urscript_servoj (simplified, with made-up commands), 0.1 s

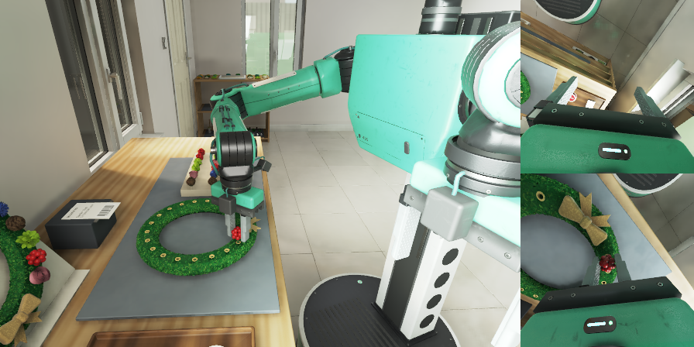R joints 73 19 -86 99 74 -91 42, 525 3 66, 0 0 -100, -61 79 0, 28. L joints 85 82 -71 127 -82 102 -135, 417 402 252, 0 0 -100, 0 100 0, 110. Torso joints 606. Base. Camera 677 544 485, -32 -84 -43, -94 35 1
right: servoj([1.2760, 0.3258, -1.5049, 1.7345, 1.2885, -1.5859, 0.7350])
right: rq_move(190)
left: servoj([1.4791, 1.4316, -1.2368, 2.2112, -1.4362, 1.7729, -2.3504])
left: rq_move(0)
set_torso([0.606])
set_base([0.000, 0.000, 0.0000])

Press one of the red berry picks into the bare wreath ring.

right: servoj([1.2707, 0.3269, -1.5082, 1.7327, 1.2820, -1.5802, 0.7325])
right: rq_move(255)
